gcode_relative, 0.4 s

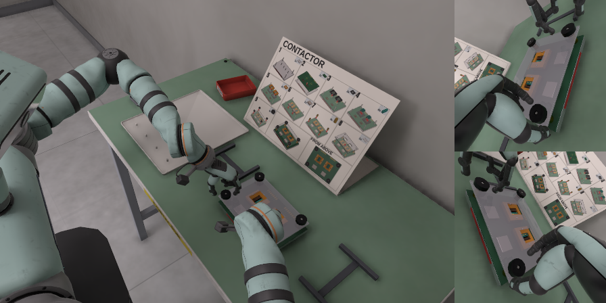R 513 -156 935, 0 0 -100, 86 51 0, 27, tips 13 12 104, 12 66 105, 5 37 62. L 502 15 922, 0 0 -100, -87 49 0, 27, tips 12 -12 104, 13 -66 105, 5 -37 63. Base. Camera 211 -488 1647, 36 61 -70, 86 -51 0

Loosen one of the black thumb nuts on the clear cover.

T1 G91 G1 X-0.6 Y0.6 Z-15.5 A0.0 B0.0 C0.0 S27.2
T2 G91 G1 X0.8 Y0.0 Z-4.5 A0.2 B-0.6 C-0.5 S27.0
